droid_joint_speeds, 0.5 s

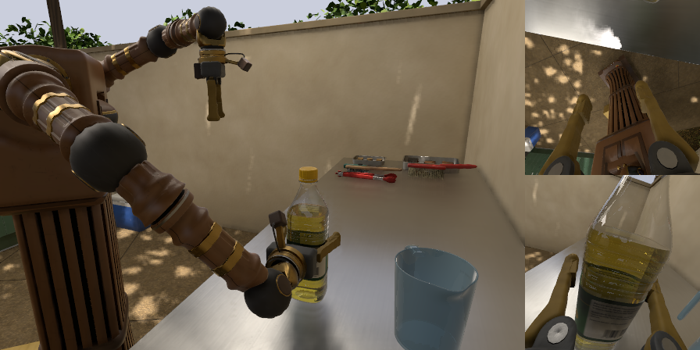R joints 62 59 65 54 -133 69 36, 543 -415 1030, 69 72 0, 72 -69 0, 100. L joints 117 -14 81 64 -61 -88 -124, 418 -148 1272, 0 1 -100, -34 -94 0, 71. Torso joints 580. Camera 260 -971 1329, 31 92 -26, 94 -33 -3

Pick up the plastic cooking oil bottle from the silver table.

[0.00, -0.02, 0.00, -0.02, 0.01, -0.01, 0.00, 0.00, 0.00, 0.00, 0.00, 0.00, 0.00, 0.00, 0.00, 0.29, 0.000]
